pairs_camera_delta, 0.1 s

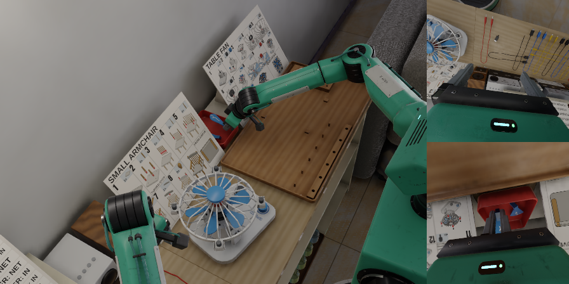R 54 -62 1708, -34 39 85, -51 69 -52, 11. L -130 260 970, 11 64 76, -47 71 -52, 110. Base. Camera 1322, -10 -64 -76

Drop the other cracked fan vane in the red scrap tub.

R: position x=-3 y=+3 z=+5 rotation rx=+0.1 ry=+0.0 rz=+0.1 grip=-3 | L: position x=+0 y=+0 z=+0 | base forward=+0 left=+0 turn_left=+0.0
